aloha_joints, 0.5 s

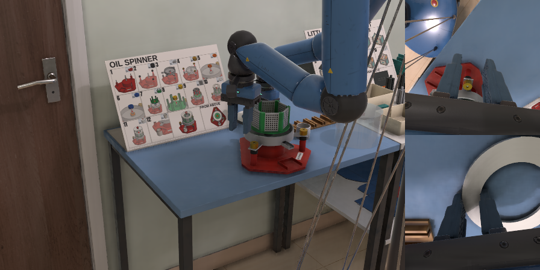R joints 3 22 47 0 -69 97, 532 -242 13, 0 0 -100, 98 -17 0, 23. L joints -10 -14 121 0 -107 -70, 337 172 183, 0 0 -100, 99 17 0, 32. Torso joints 845. Base. Camera -423 1219 749, 59 -69 -42, -76 -65 -1
[-0.171, -0.251, 2.119, -0.003, -1.867, -1.229, 0.34, 0.059, 0.385, 0.812, 0.002, -1.198, 1.686, 0.25, 0.845, 0.000, 0.000, 0.000]

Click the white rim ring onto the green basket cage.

[-0.171, -0.253, 2.121, -0.003, -1.866, -1.229, 0.34, 0.054, 0.284, 1.116, 0.016, -1.404, 1.583, 0.00, 0.845, 0.000, 0.000, 0.000]
